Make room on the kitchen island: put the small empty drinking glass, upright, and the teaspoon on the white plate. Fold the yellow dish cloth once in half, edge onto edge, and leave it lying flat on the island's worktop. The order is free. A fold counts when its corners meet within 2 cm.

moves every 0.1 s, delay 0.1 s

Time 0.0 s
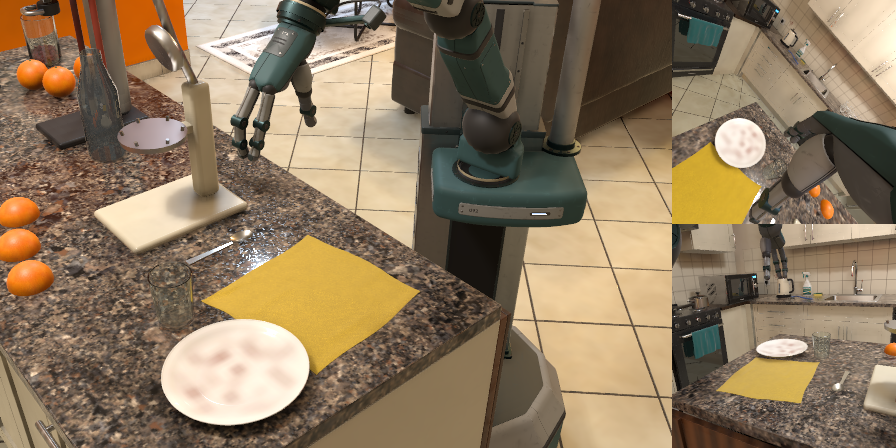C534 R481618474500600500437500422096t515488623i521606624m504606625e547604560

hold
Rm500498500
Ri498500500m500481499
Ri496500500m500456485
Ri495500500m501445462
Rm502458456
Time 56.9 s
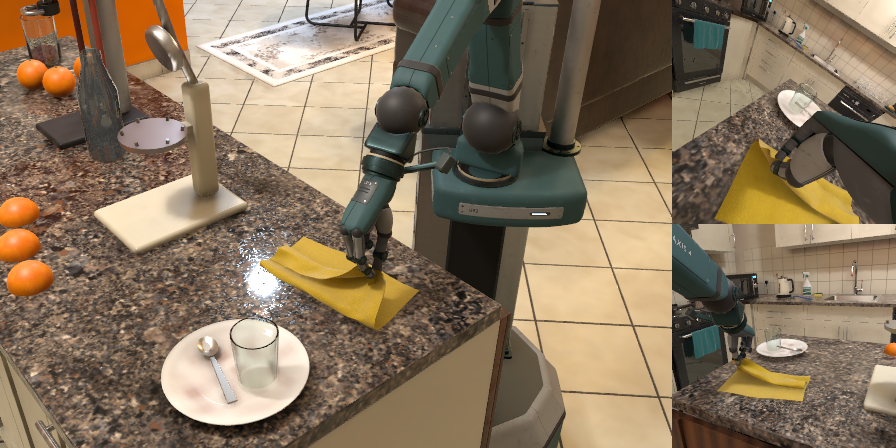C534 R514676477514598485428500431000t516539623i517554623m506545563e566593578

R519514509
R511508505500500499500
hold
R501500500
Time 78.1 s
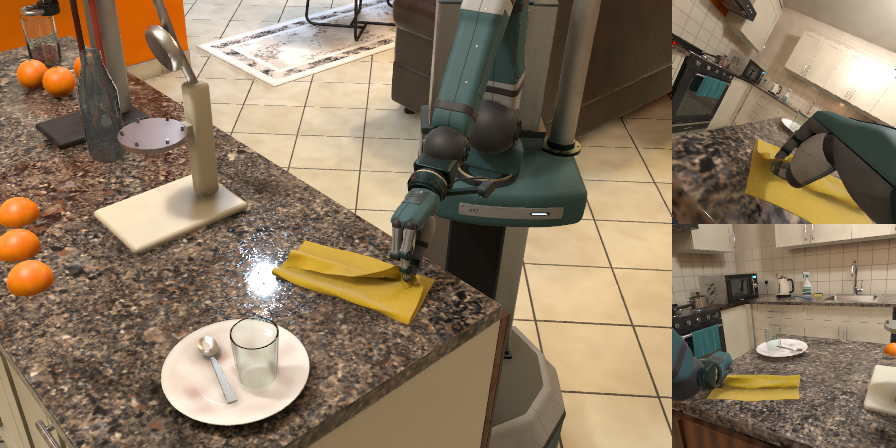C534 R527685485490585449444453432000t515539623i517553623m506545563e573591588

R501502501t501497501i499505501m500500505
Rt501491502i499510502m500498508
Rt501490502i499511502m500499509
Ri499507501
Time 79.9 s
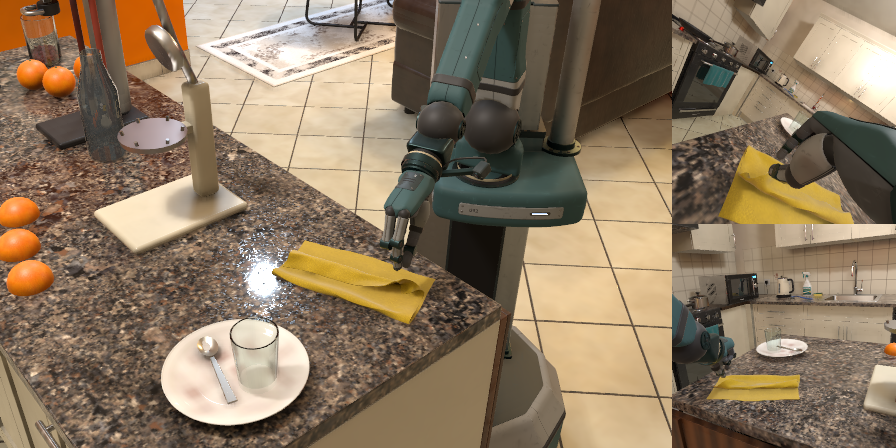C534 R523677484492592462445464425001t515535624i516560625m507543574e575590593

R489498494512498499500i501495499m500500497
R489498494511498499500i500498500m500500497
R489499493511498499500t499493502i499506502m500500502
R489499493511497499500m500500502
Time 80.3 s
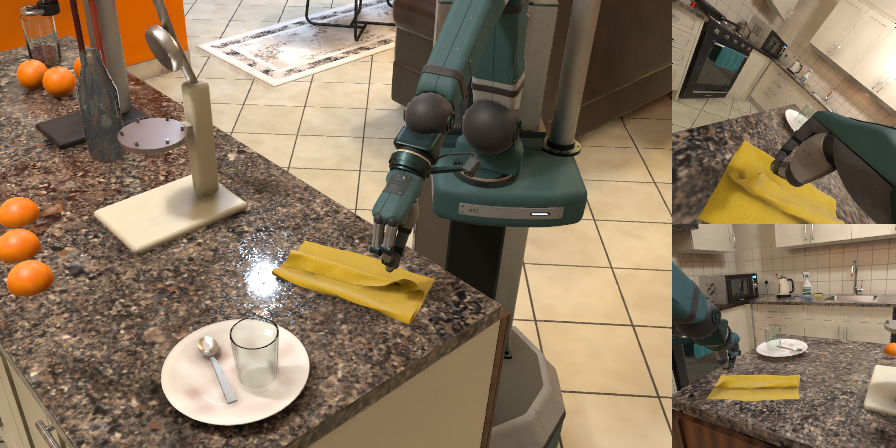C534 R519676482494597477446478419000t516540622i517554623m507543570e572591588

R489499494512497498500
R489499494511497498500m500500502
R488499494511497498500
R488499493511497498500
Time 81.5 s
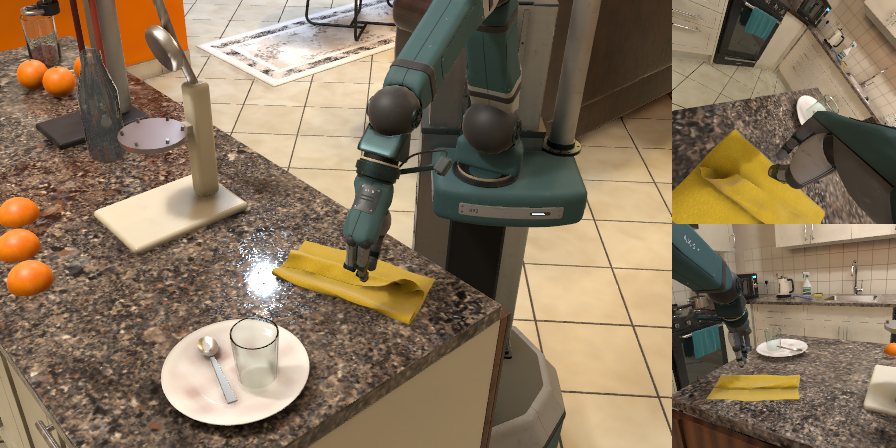C534 R511676477501600509454509412003t515533624i516560625m507543574e563595572

R510517496498504497500
R508518497498503498500
R505517498
R502514499
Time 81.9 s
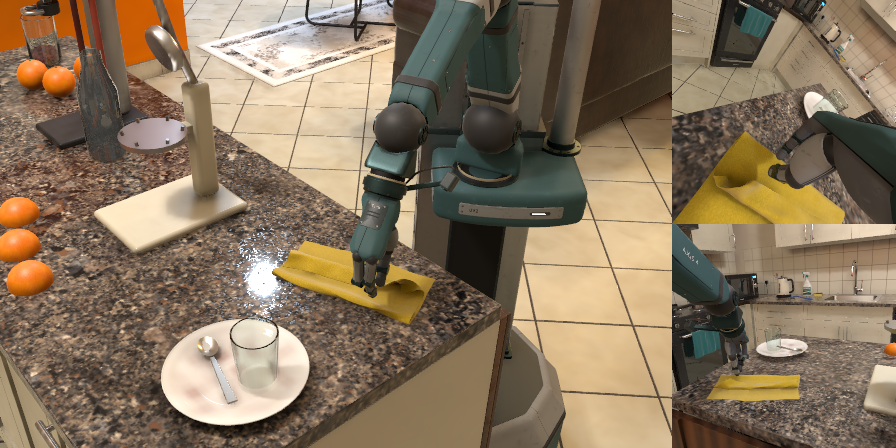C534 R514683476505600507450509414003t515533624i516560625m507543574e563595571

R500510500
R500507501t500497500i499503500
R500504501
R501502502t500495500i499505500
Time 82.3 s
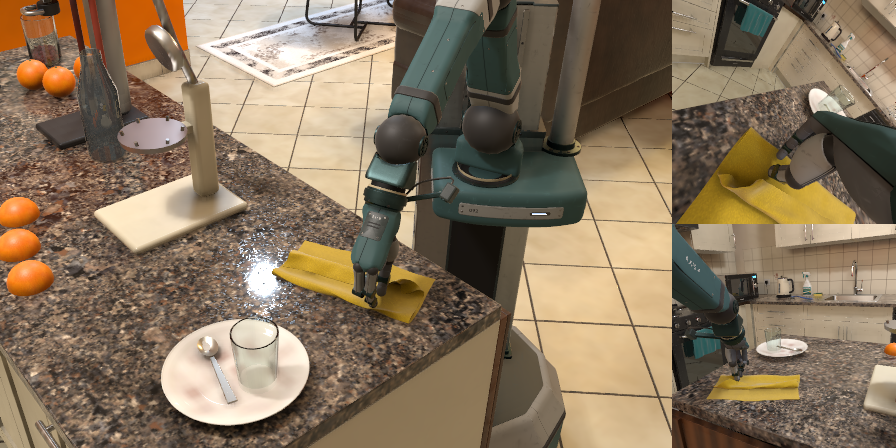C534 R514687476505600507450508414005t515532624i515561625m507543574e562596569

R501500503
R502499503499500501500t500495500i500506500
R502500503
R501500503t500495500i500505500
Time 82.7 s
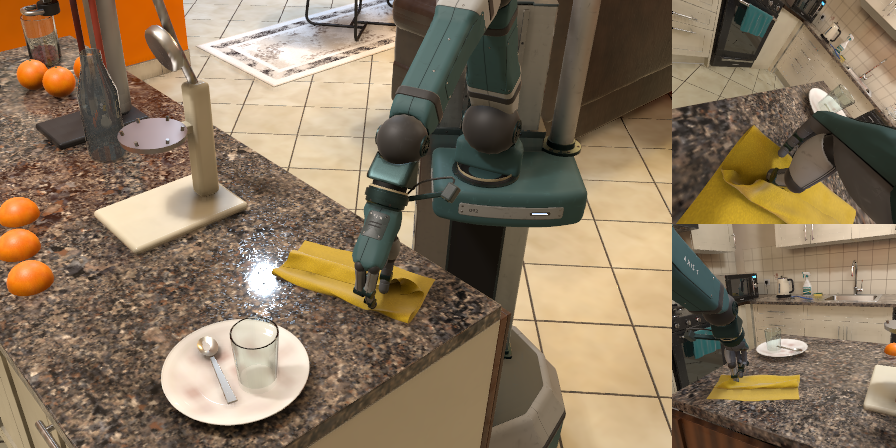C534 R515687477505600506450507414013t515527624i515566625m507543574e562596570

R501500502t500497500
R501500502500499500500t500495500i500505500
R502500503
R501500503t500495500i500505500
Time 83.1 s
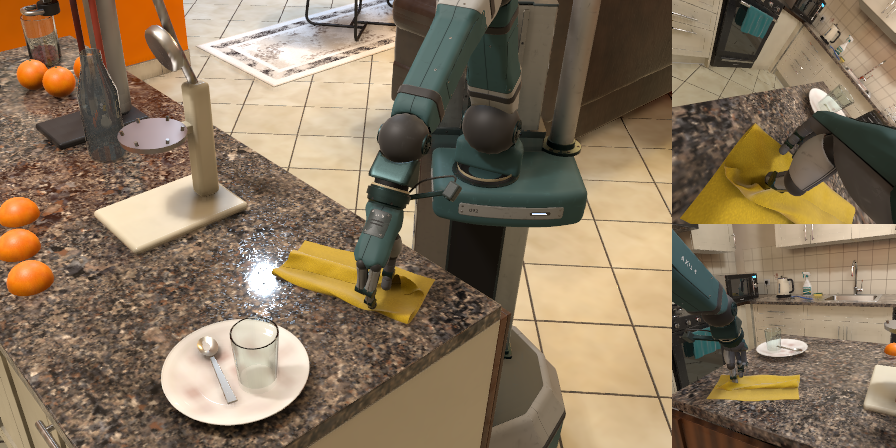C534 R515687478504600506450507414020t515523624i515571625m507543574e563595571

R501499503500500500500
R501499503t501495500i500505500
R501500503
R501500503t500495500i500505500
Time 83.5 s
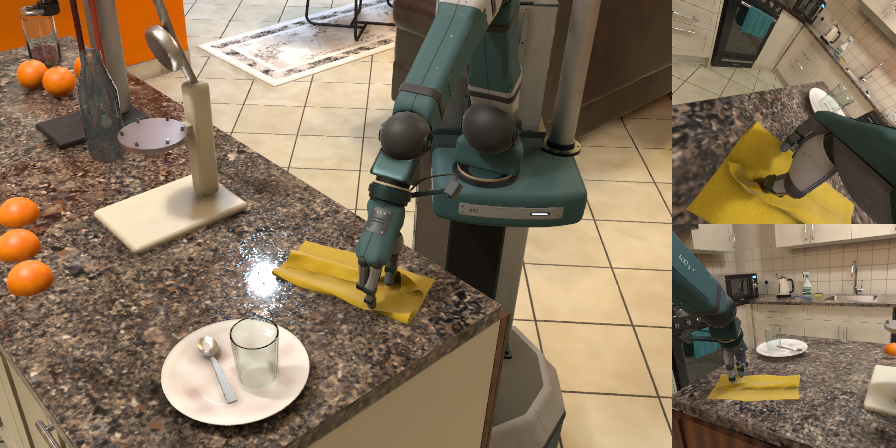C534 R516687479504600506450507414027t515518624i515577625m507543574e564595572

R502500502
R502500503t500495500i500504500
R501500503
R501500503499500501500
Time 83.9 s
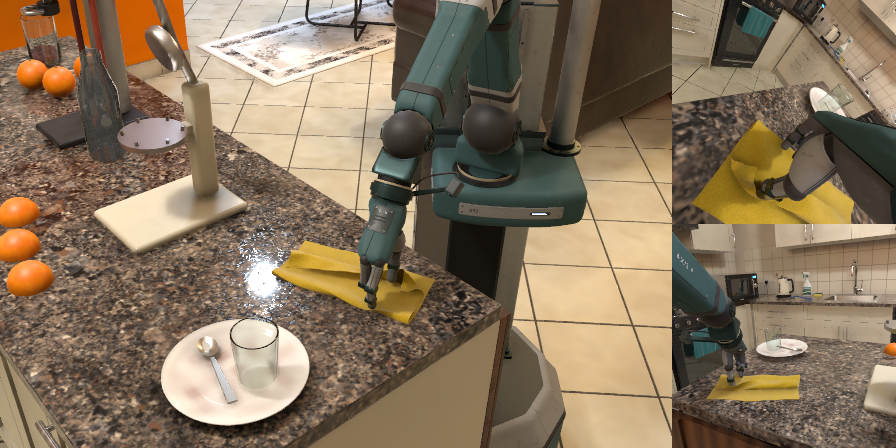C534 R517687480504600506450507414034t515513624i515581625m507543574e564594573

hold
R500499500500500500500
hold
R500500500
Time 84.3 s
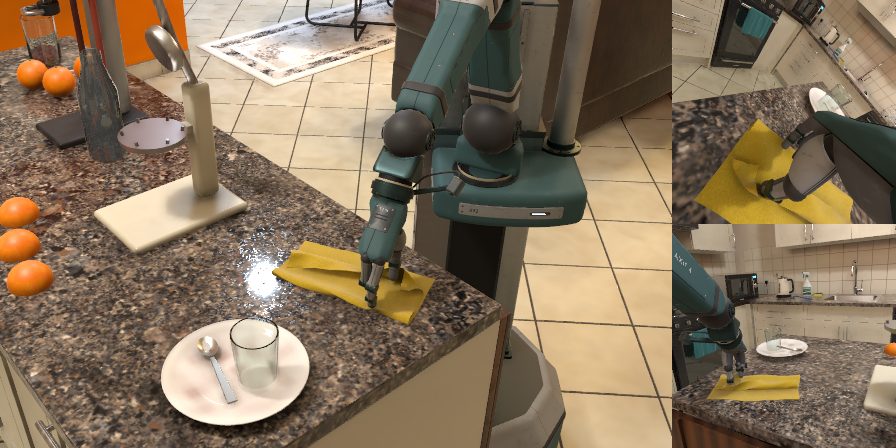C534 R517687481504600505450506413036t515511624i515582625m507543574e565594574

hold
Rt500497500i500503500
R500500501501500500500
R501501502t500495500i500505500
R501501503
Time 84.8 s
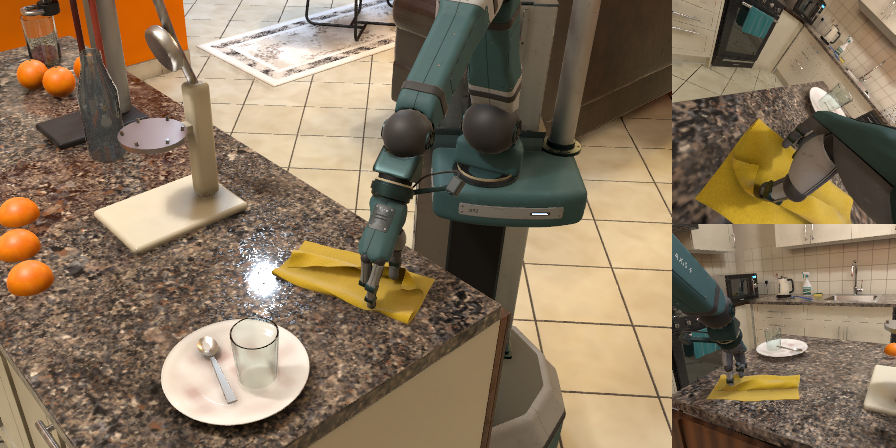C534 R517687481504600506450507413040t515509624i515585625m507543574e565594574

R501500503t500495500i500505500
R501500503i500504500
R502500503t500495500i500506500
R502500503499500501500i500504500
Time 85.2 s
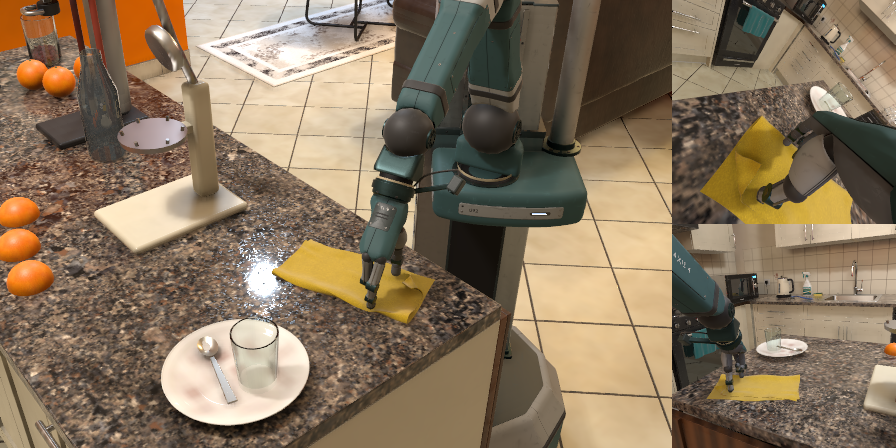C534 R517687482504600506450507413048t515504624i515590625m507543574e565594575

R501500502t500495500i500505500
R501500502
R501501503500500500500t500495500i500504500
R502500503499500501500
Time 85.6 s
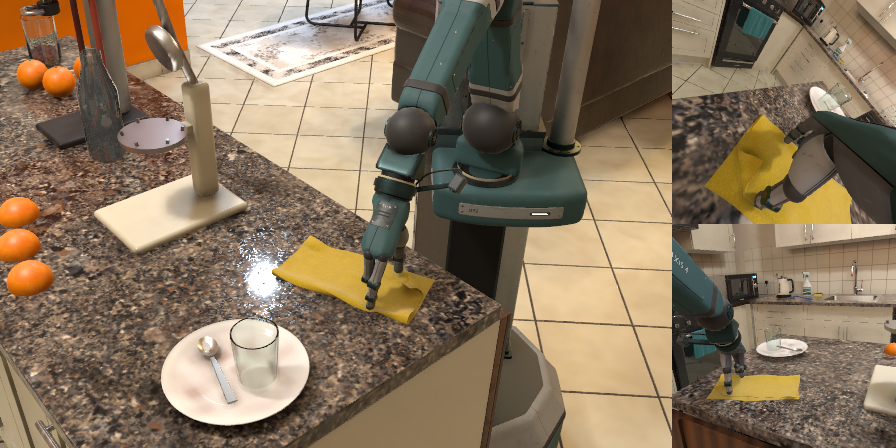C534 R518687483503600505450506413056t515499624i515595625m507543574e566593576

R502500503t500495500i500504500
R501500503499500501500t500497500i500504500
R501501503t500496500i500504500
R502500503
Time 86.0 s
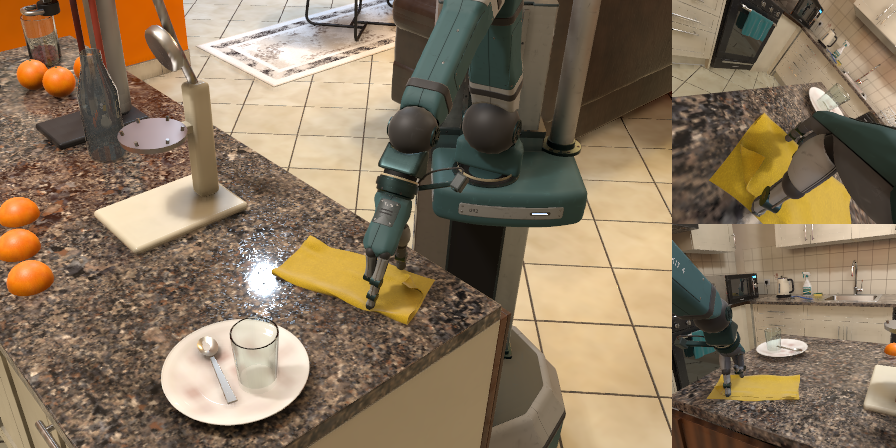C534 R518687484502600503451504413064t515493624i515601625m507543574e566593578

R502500502
hold
hold
R500496500t500502500i500499500
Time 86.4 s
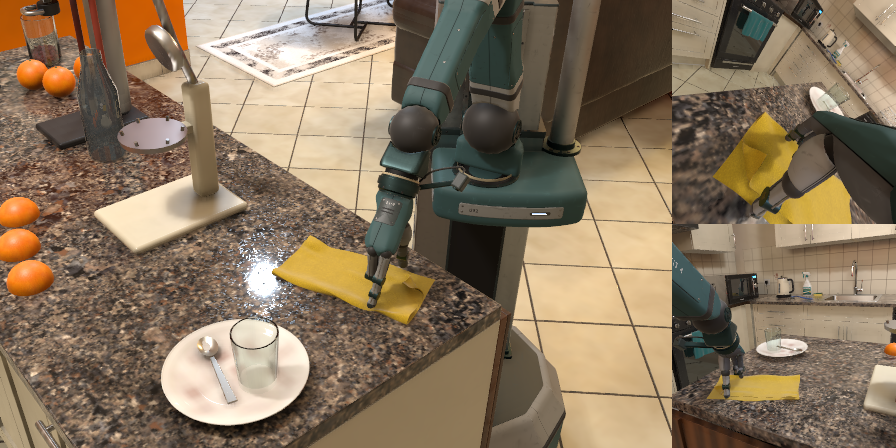C534 R519688485502600503451504413066t515491624i515601625m507543574e567593579

R500492501t500513500i500489500
R500488501t500513500
R499487500499500500500t500512500i500492499
R499488498499502499500t500512500i500492499
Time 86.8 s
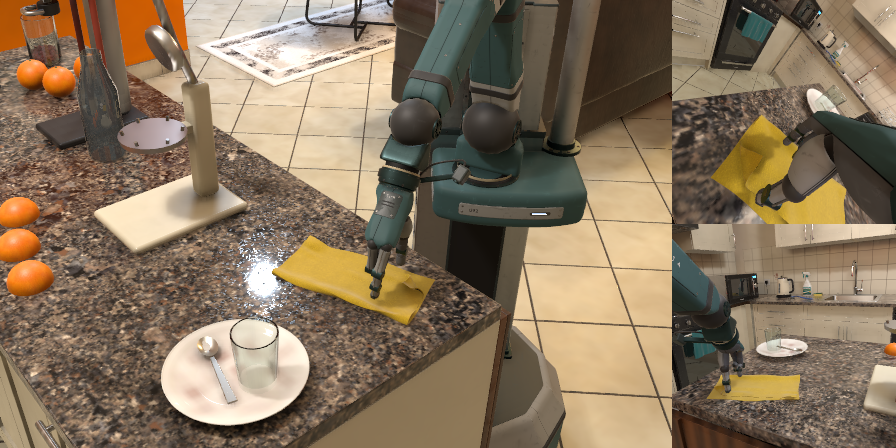C534 R519684485502600503451503413048t515503624i515590626m507543574e568592580

R499490498498504498500t500513500i500488500
R499494497498505497500t500512500i500488500
R499498497498506497500t500510500i500488500
R499500496497507496500t500499500i500499500
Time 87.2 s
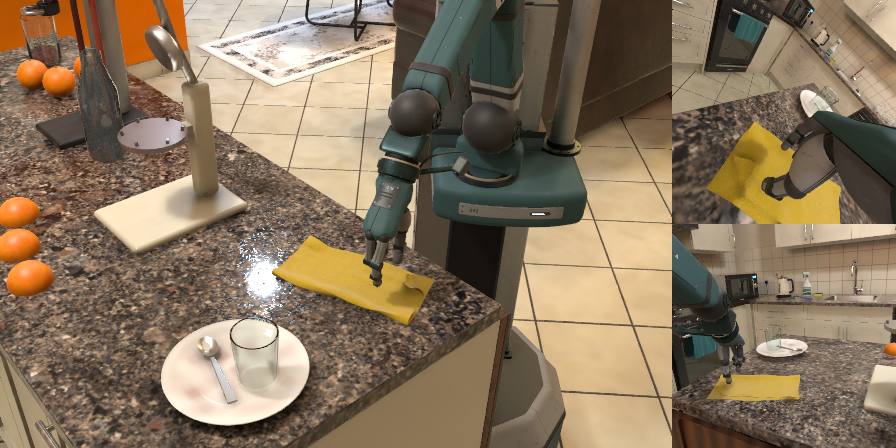C534 R519680484505600500446503416029t515517624i515578625m507543574e568592581

R498501496496508496500t500504499i501494499m500500499
R498500496496509495500t500502500i500496500m499500500
R498501495497509495500
R498501495497509495500t500500501i500501500m500500501
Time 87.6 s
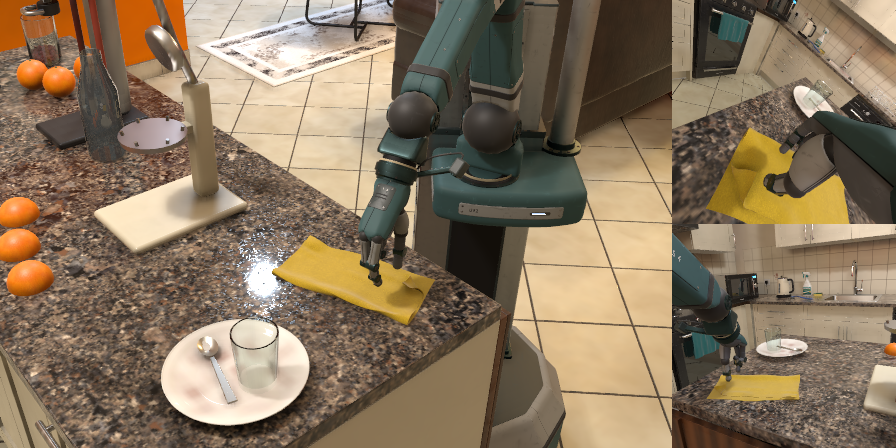C534 R518681482511599494436503423022t515521624i515572625m506543573e568592580

R498501495496509495500t500506499i500494499m500501500
R499500496496509495500t500501500i499500500m500500501
R499500496496508495500t500506499i500495500m500500499
R498500496496508496500t500499500i500501500m500500501
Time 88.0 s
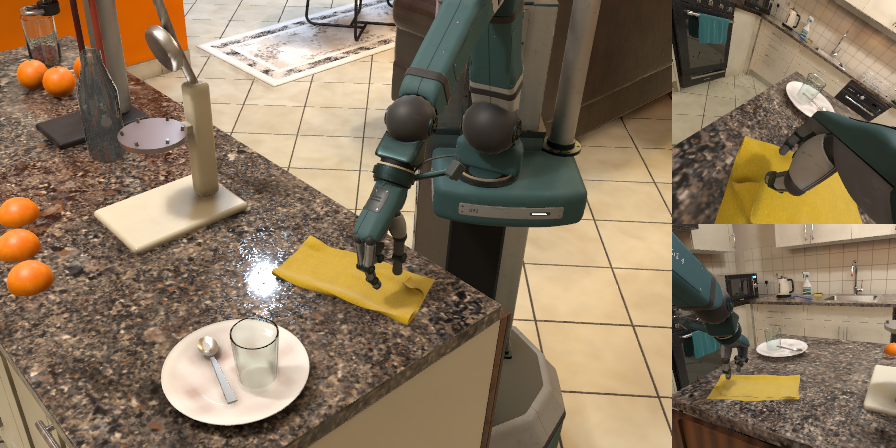C534 R518681480518598487427504431018t515524624i515570625m506543574e567593579

R498500496496508496500
R499501496497507496500i500502500m500500501
R499501497497506496500
R499501497498506496500
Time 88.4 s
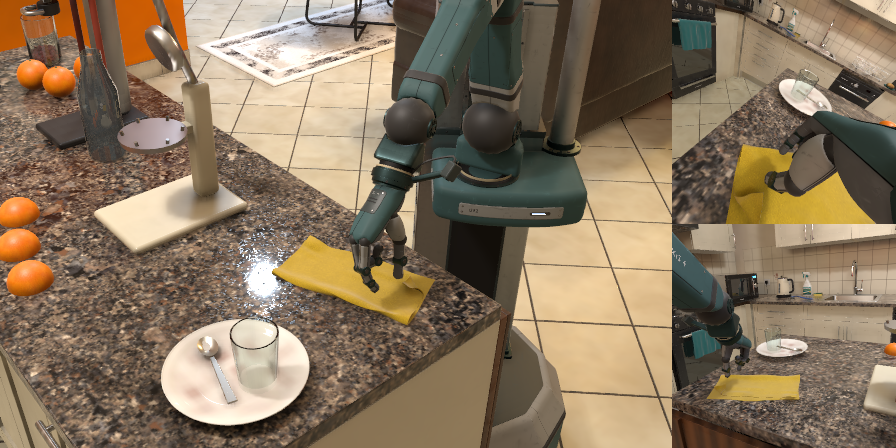C534 R517681478522595480421506439019t515523624i515570625m506543574e567593578

R499501498498505497500
R499505498
R500510500
R500513500
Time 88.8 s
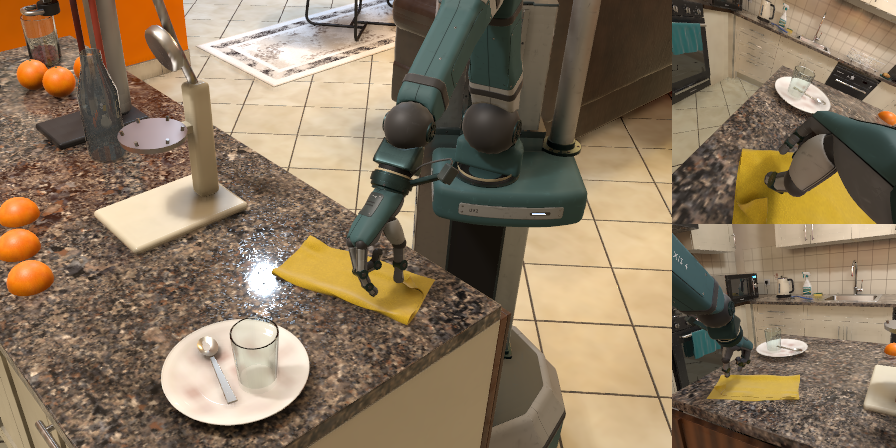C534 R517682477524594477418507444019t515523624i515570625m506543575e566593577

R500512500
R500510500
R500508500t500498500i500502500
R501505501
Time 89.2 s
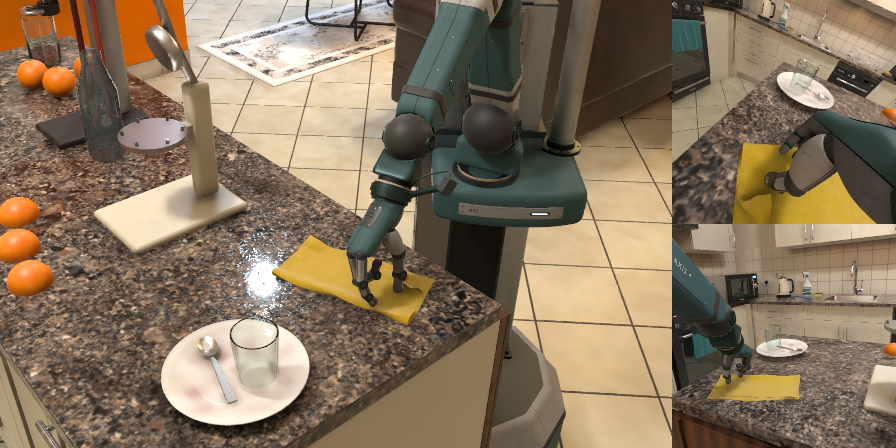C534 R517687477524594477418507444019t515523624i515570625m506543575e565594576

R502502502499500500500t500496500i500505500
hold
R502501502t500495500i499507500
R502501502499500500500i499507500
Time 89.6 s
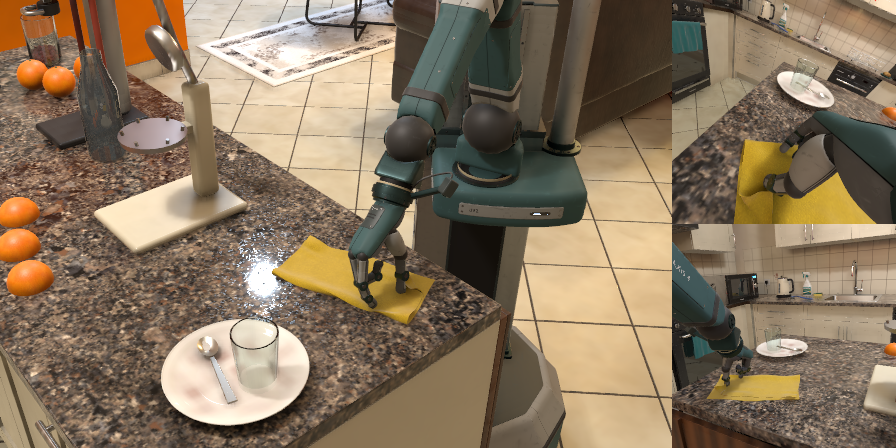C534 R518688478524594476418506444024t515519624i516574625m506543575e565594576

R503501502t500495500i499509500
R503501502i499508500
R503501502500499500500t500495500i499509500
R503502502
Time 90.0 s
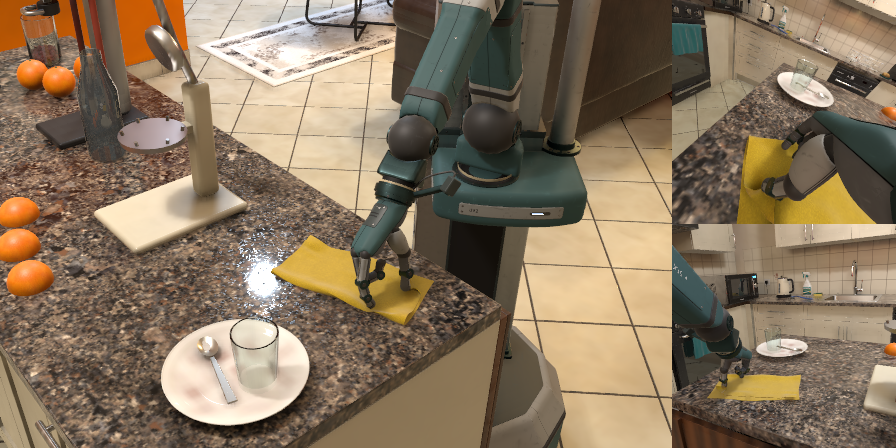C534 R519688478523594474418505443033t515514624i515582625m506543575e566593577

R503502502499500500500t500495500i500508500
R502502502t500496500
R502502502t500495500i500507500
R503501502500500500500t500496500
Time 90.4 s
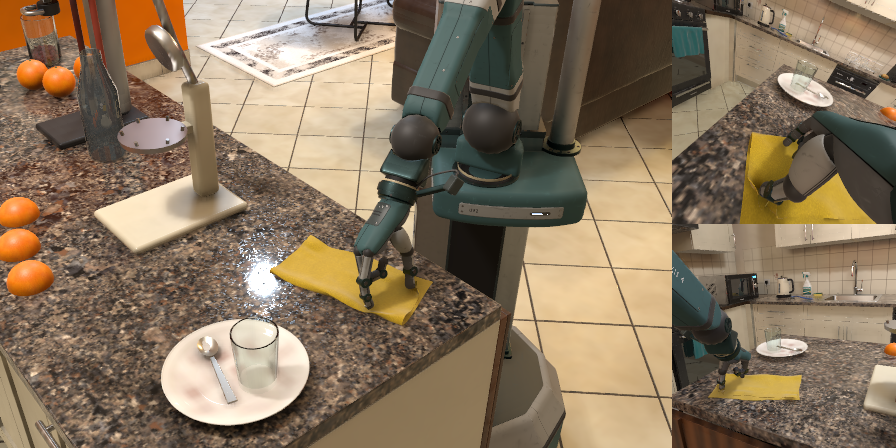C534 R520688479523594473418504443042t515509624i515589625m506543575e567593578

R503501502t500494500i500506500
R503501502500500500500t500495500
R503501502t500493500i500505500
R503501501499500500500t500496500
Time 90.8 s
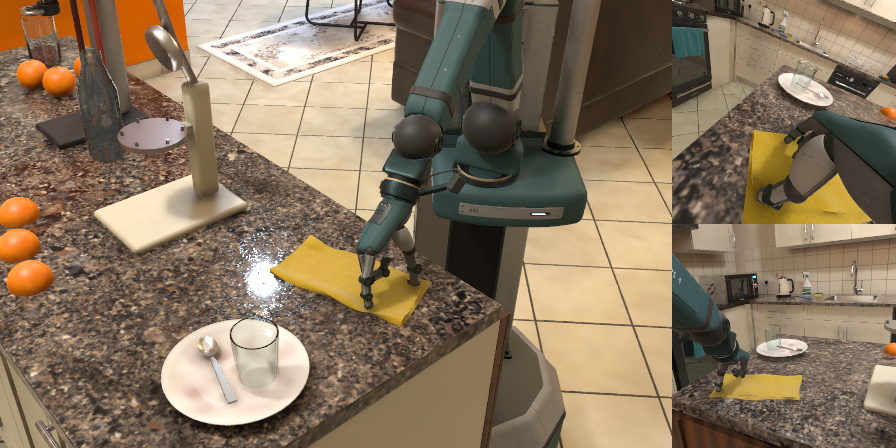C534 R521688480522594473418503443051t515503624i515595625m506543575e567593579

R503501501t500496500i500504500
R502501501
R502501502500500500500t500496500i500504499
R503501502i500502500
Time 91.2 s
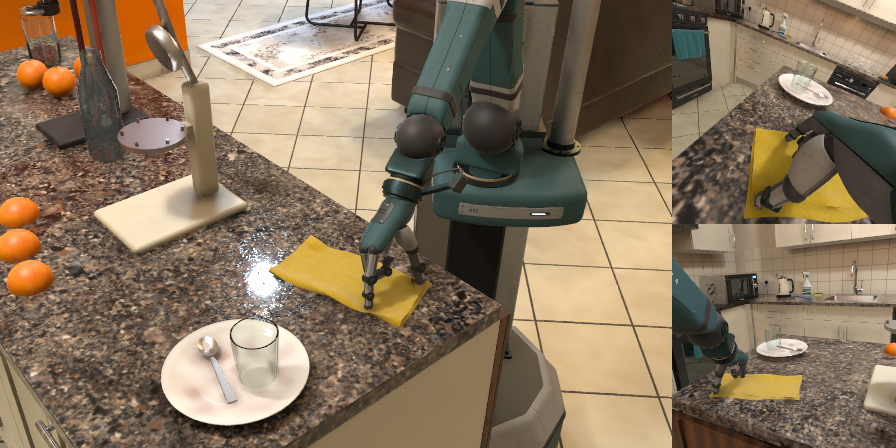C534 R522688481522593472418502443058t515499624i515600625m506543575e568592580

R503501502t500495500i500504499
R503501502500500500500
Rt500497500i499501500
R501500501t500498500i499499501
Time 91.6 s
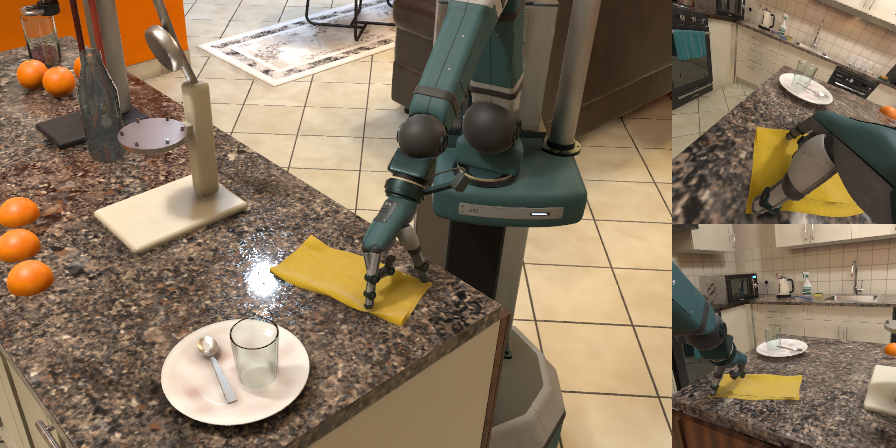C534 R523688482522593471418502443065t515494624i516604624m506543575e568592581

R501500500i499498501
Rt499499500i499497501
Rt500505501i500497501m500500499
R500500500t500511502i500492503m500500497
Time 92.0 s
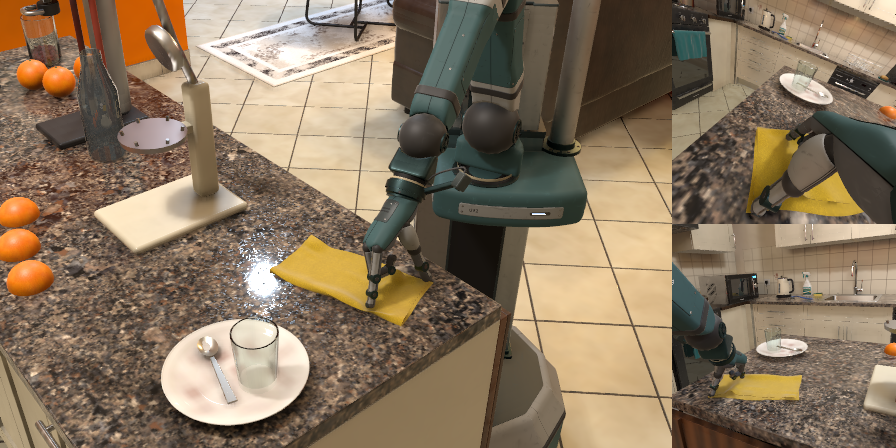C534 R523688482522593471418502443066t515492624i515603625m506543574e569592581

R500496500t500514502i500488503
R500490500m500500497
R500483500t500504500i500496501m500500497
R500476500t500499499i500501500m500500497
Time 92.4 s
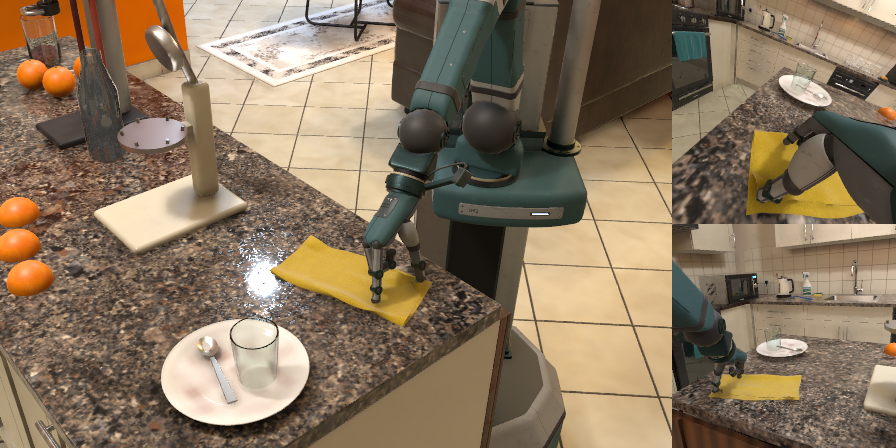C534 R523685482522593471418502443047t515506626i515592627m506543571e569592582

R500470498501497502500t500495499i500504499m500500499
R500465497503494504500t499490499i500507498m500500503
R500465495505491506500t499488499i500508498m500500505
R499466494506488507500t500491499i500508498
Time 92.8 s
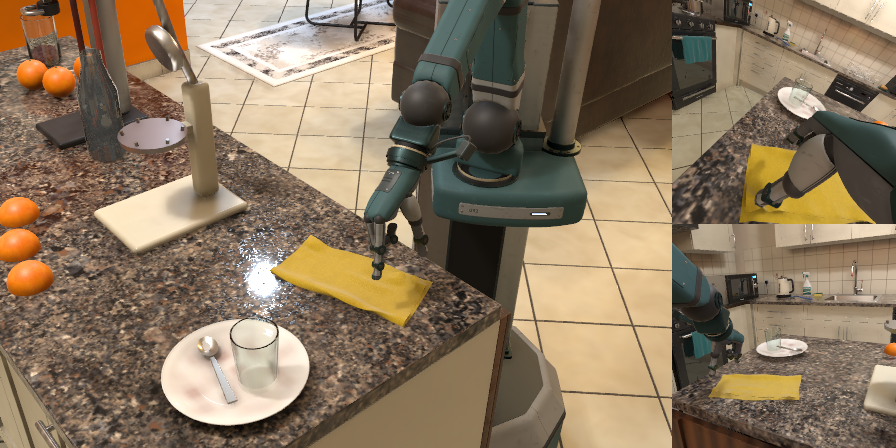C534 R523673481520595475421500438055t515499626i515594627m506543571e572591587

R499468493507487508500
R499468493507486508500
R499468493507486509500
R499469493506486508500
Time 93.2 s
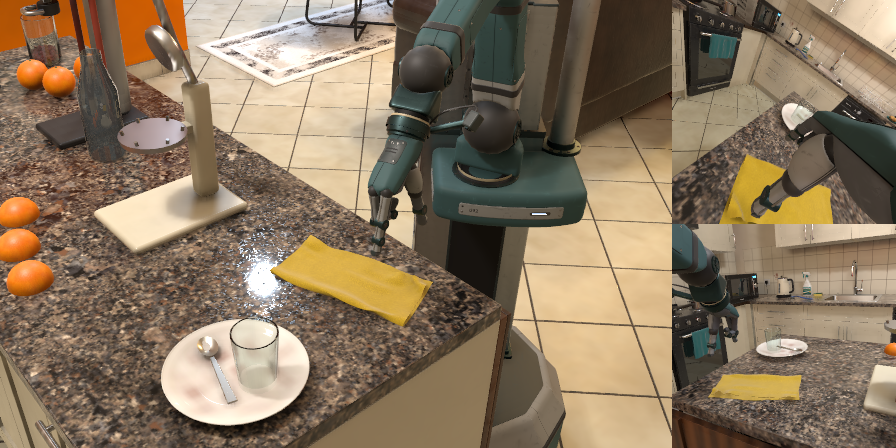C534 R522659479512598488435499424065t515492624i515601625m506543574e572591587

R499470494506486508500
R500471494506487507500
R500476495505490506500
R500484496503493504500
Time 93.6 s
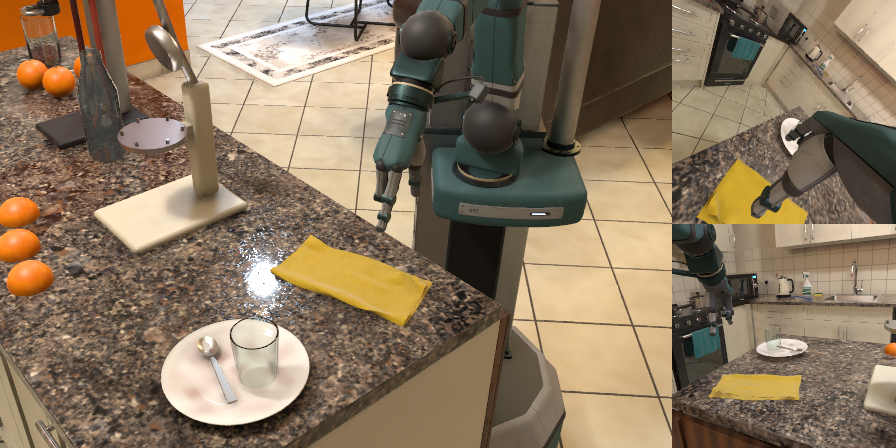C534 R521647477503600498451499413065t515492624i515601625m506543574e571591585

R500492498501496503500
R500497499
R500499500500500500500
hold
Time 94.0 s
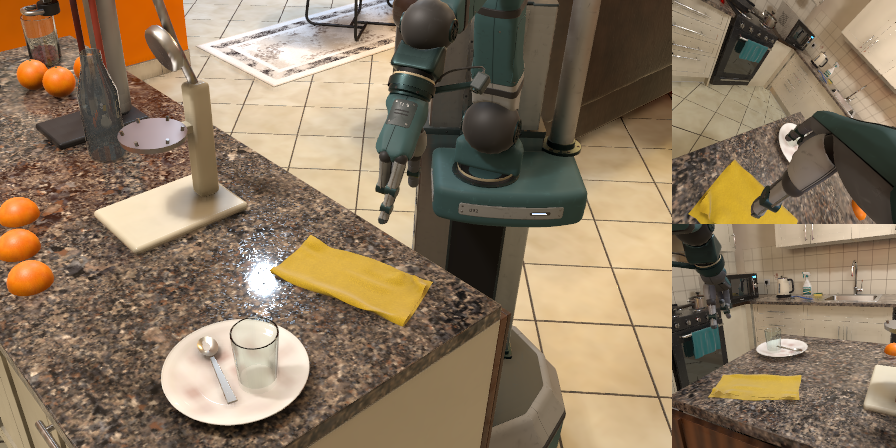C534 R521644476499600499455499411065t515492624i515601625m506543574e570591583

hold
hold
hold
hold
